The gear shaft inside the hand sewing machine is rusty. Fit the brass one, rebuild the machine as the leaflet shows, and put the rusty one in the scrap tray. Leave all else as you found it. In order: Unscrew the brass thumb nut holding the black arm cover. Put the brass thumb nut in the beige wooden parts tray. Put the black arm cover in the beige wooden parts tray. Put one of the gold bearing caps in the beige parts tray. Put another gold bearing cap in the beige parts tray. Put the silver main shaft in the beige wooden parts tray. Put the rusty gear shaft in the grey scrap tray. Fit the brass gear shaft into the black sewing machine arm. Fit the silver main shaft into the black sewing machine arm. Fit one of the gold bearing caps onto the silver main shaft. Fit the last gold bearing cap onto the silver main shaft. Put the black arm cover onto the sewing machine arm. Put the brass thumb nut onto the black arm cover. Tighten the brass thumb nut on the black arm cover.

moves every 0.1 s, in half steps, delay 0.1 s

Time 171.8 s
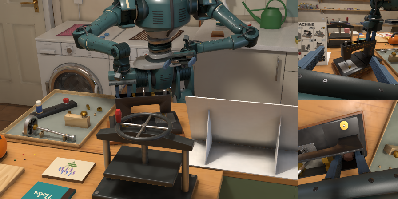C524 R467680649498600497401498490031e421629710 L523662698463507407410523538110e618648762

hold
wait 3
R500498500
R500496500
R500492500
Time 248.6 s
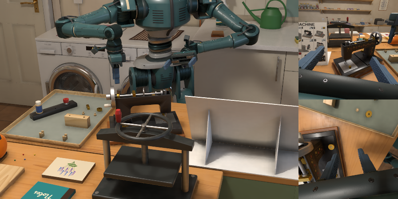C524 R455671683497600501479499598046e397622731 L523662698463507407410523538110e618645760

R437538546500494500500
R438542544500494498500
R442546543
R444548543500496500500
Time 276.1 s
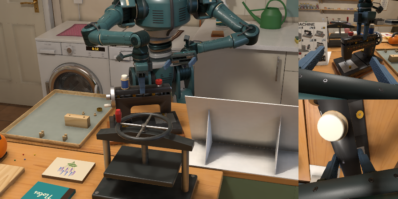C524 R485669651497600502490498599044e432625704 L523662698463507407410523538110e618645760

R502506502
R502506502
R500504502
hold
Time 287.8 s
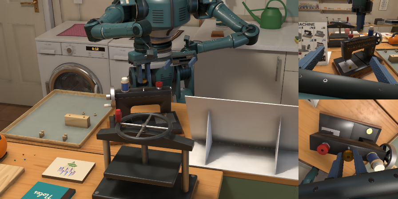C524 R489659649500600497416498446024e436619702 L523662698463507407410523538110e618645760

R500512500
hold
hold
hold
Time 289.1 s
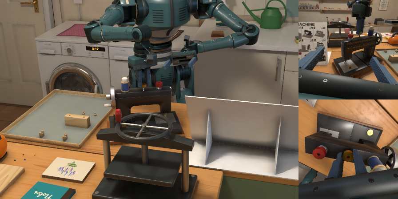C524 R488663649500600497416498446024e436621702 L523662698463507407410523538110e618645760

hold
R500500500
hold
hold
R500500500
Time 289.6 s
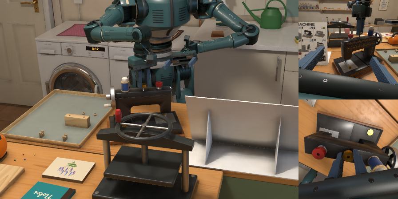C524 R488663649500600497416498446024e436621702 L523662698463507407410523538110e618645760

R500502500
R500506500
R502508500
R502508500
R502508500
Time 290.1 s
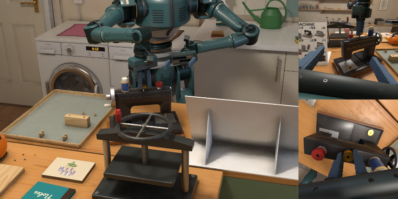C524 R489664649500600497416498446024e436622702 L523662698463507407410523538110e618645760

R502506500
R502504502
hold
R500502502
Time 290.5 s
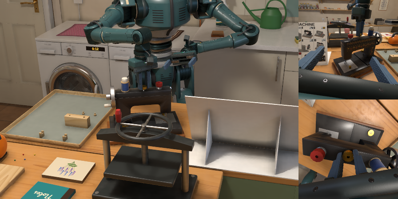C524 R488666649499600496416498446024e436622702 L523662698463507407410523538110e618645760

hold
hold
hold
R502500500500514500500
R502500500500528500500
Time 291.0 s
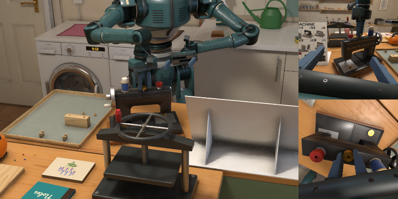C524 R488666649500600496416498446024e435622702 L523662698463507407410523538110e618645760

R502500500500548500500
R502500500500566500500
R502500500500584500500
R502500500500598500500
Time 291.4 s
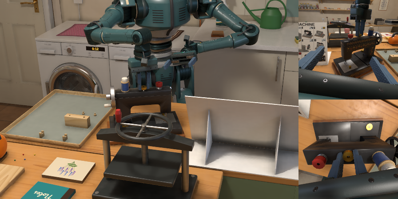C524 R488666649498600497403498476024e436623702 L523662698463507407410523538110e618645760

R502500500500604498500
R502500500500604498500
R502500498500604500500
R502500498500604500500
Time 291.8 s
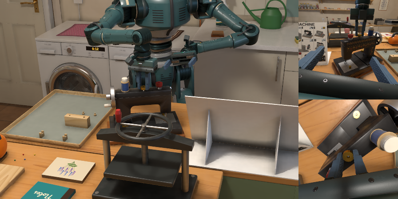C524 R488666648497600499413498548024e436624702 L523662698463507407410523538110e618645760

R502500500500604500500
R502500500500604500500
R502500500500604500500
R502500500498604500500
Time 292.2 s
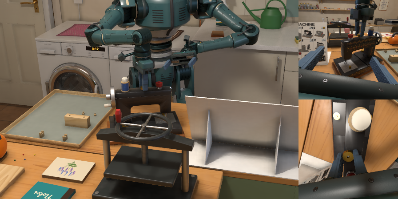C524 R487666648497600501471498596024e436625702 L523662698463507407410523538110e618645760

R502500500498604500500
R502500498500606500500
R502500498500606500500
R500500498498604500500
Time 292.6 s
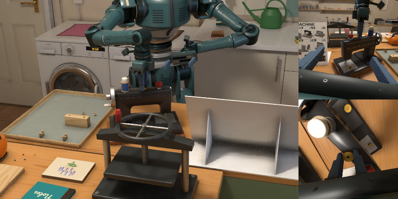C524 R487666649498600503547498588024e437626702 L523662698463507407410523538110e618645760

R502500498498604500500
R502498498498604500500
R502500498498604500500
R503500496500604500500
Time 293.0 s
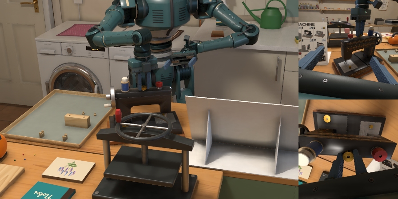C524 R487666649501600503595498531024e437628703 L523662698463507407410523538110e618645760

R503500496500604500500
R502500498498606500500
R500500498498604500500
R500500498500604500500e500498500
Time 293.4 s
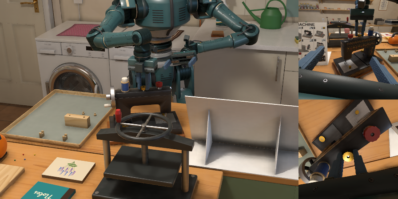C524 R487666650503600502589498455024e438630703 L523662698463507407410523538110e618645760

R500500498500604500500
R500500498500604500500
R500500498500606500500
R500500498500602500500
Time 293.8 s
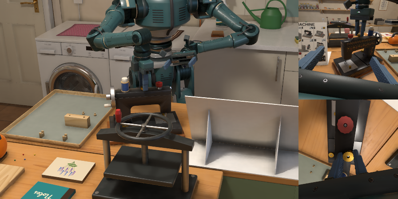C524 R488666650503600499533498406024e438630703 L523662698463507407410523538110e618645761

R500502498500590500500
R500502498500574500500
R500502498500546500500
hold
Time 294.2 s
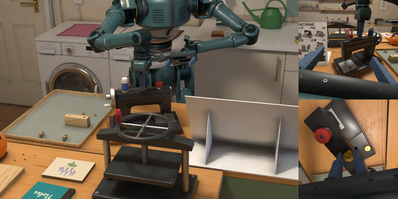C524 R488666649502600497468498405024e439632703 L523662698463507407410523538110e618645760

hold
hold
R500502498500500500515
R500502498500500500513
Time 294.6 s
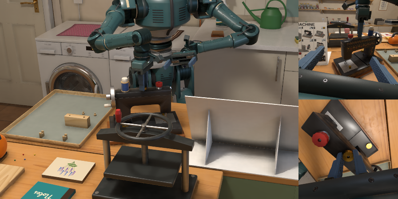C524 R488666649502600497460498408024e439632703 L523662698463507407410523538110e618645760

hold
R500500500
hold
hold
R500500500500492500500
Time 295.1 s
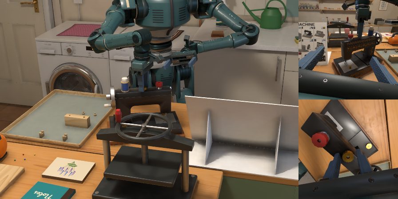C524 R488666649502600497460498408037e439632703 L523662698463507407410523538110e618645760

R500500500500480500500
R500500500500462500500
R500500500500444500500
R500500500500424500500
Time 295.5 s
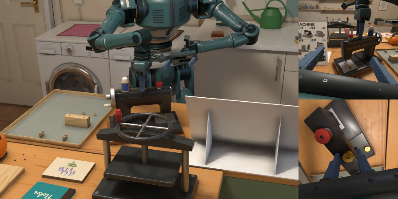C524 R488666649502600498480498402037e439632703 L523662698463507407410523538110e618645760

R500500500500408500500
R500500500500400500500
R498500500500398500500
R498500500500396500500
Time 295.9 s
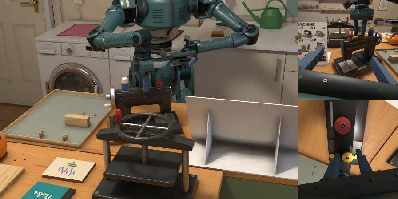C524 R488666650503600499538498407037e438630703 L523662698463507407410523538110e618645760

R500500500498396500500
R500498500500396500500
R500500500500396500500
R500500500500396500500
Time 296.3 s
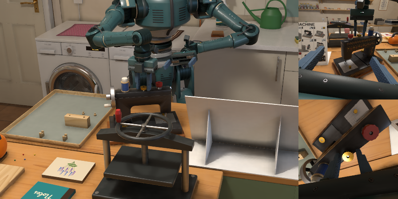C524 R487666650502600502595498469037e437628703 L523662698463507407410523538110e618645760

R500500500500396500500
R500500500500396500500
R498500500500396500500
R498500500500396500500
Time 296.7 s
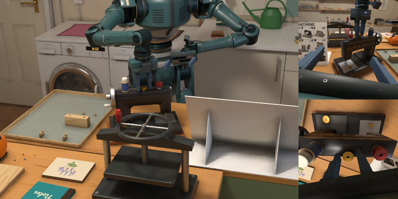C524 R487667649500600503590498544037e437626702 L523662698463507407410523538110e618645760

R500500500500396500500
R500500502500396500500
R500500502500396500500
R500500500500396500500
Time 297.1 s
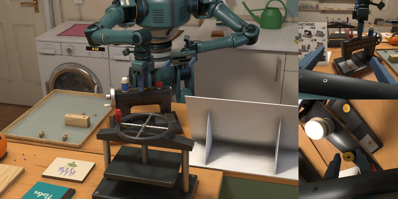C524 R487666649498600502533498594037e436624702 L523662698463507407410523538110e618645760

R502500500500396500500
R502500500500394500500
R502500500500396500500
R500500498500396500500
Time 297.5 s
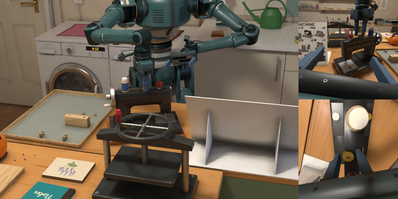C524 R488667648497600500458498591037e436623702 L523662698463507407410523538110e618645760

R500500498502396500500
R500500500502396500500
R500498502500396500500
R500500500500396500500
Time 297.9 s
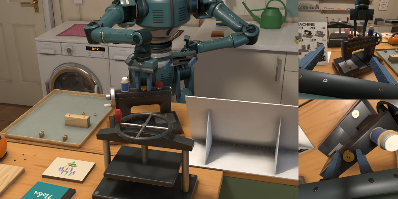C524 R488666648497600499406498535037e436622702 L523662698463507407410523538110e618645760

R500500500500396500500
R500502500500402500500
R498500500500416500500
R498500500500440500500
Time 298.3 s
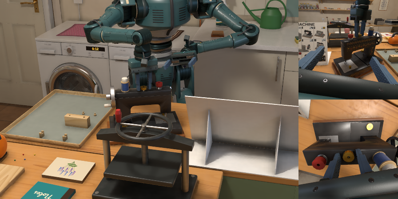C524 R488667649499600497407498463037e435621702 L523662698463507407410523538110e618645760

R500500500500472500500
hold
hold
hold
R500498500500500500463
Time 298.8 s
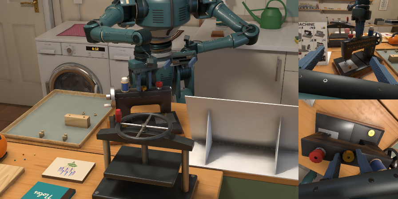C524 R488667649500600497416498446037e435621702 L523662698463507407410523538110e618645760

hold
R500500500
hold
hold
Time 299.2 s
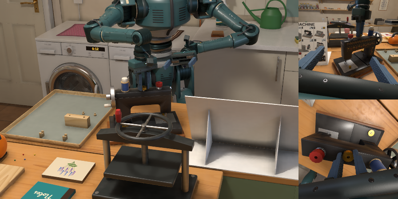C524 R488666649500600497416498446024e435621702 L523662698463507407410523538110e618645760

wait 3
R500500500500514500500
R500500500500530500500
R500500500500548500500
R500500500500564500500
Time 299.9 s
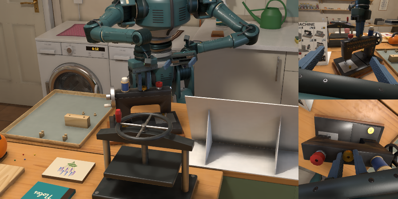C524 R488666649499600497411498455024e435621702 L523662698463507407410523538110e618645760

R500500500500584500500
R502500500500598500500
R502500500500602500500
R502500500500604500500
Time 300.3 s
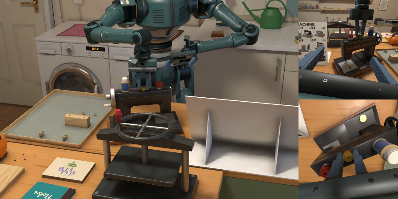C524 R488666648497600498402498522024e435621702 L523662698463507407410523538110e618645760

R502500502500604500500
R500500502500604500500
R502500502500604500500
R502500500500606500500
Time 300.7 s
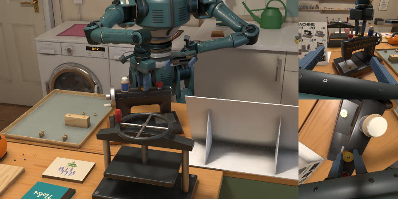C524 R487666648497600500445498584024e435622702 L523662698463507407410523538110e618645760

R502500500500604500500
R502500500500604500500
R502500500500604500500
R502500500500604500500
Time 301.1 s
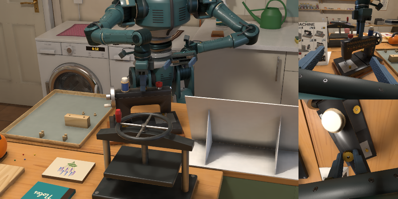C524 R487666649498600502519498598024e436624702 L523662698463507407410523538110e618645760

R502500498500604500500
R502500498500604500500
R502500498500604500500
R502500498500606500500
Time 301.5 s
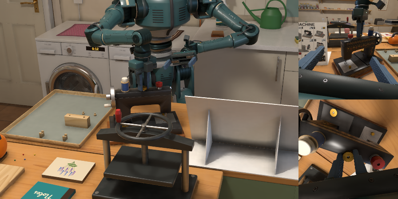C524 R487666649500600503582498557024e436625702 L523662698463507407410523538110e618645760

R500500498498606500500
R500500498498604500500
R500500498500604500500
R502502498500604500500e506514499
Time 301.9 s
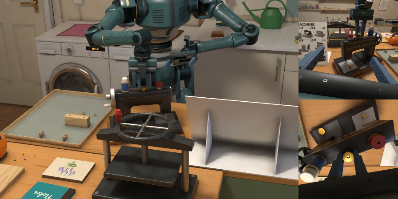C524 R487666650502600502598498483024e436626703 L523662698463507407410523538110e618645760

R502500498500604500500
R502500498500606500500
R502500498500604500500
R502502498500604500500
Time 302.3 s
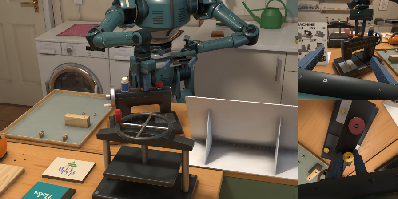C524 R488667650503600500558498419024e437629702 L523662698463507407410523538110e618646760

R502502498500604500500
R502502498500602500500
R502502498500590500500
R502500500500574500500
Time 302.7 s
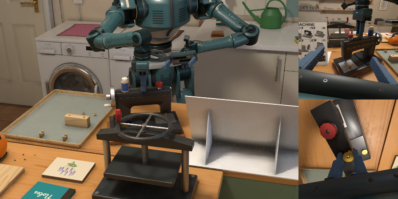C524 R488667650502600498487498401024e438630703 L523662698463507407410523538110e618646760

R502500500500544500500
R502500500500516500500
hold
hold
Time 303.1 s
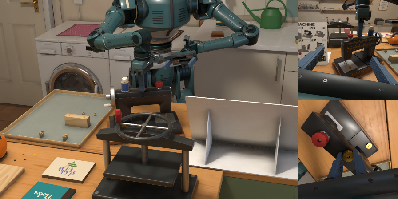C524 R488667649502600497460498408024e438631703 L523662698463507407410523538110e618646760

R502500500500498500515
R502500500500498500513
hold
hold
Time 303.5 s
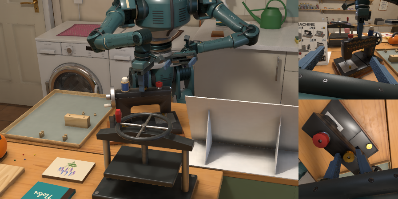C524 R489667649502600497461498408037e439631703 L523662698463507407410523538110e618646760

hold
hold
R498500500500498500500
R498500498500488500500
R500500498500474500500
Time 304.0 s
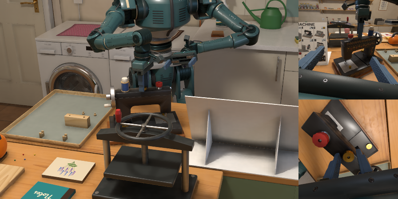C524 R489667649502600497462498407037e438631703 L523662698463507407410523538110e618646760

R500500500500452500500
R500502502500434500500
R500500502500416500500
R500498500500404500500
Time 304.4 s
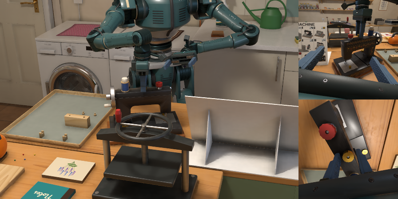C524 R488667650503600498501498400037e438630703 L523662698463507407410523538110e618646760

R500500500500398500500
R500502500500396500500
R500500500500396500500
R500500498500396500500
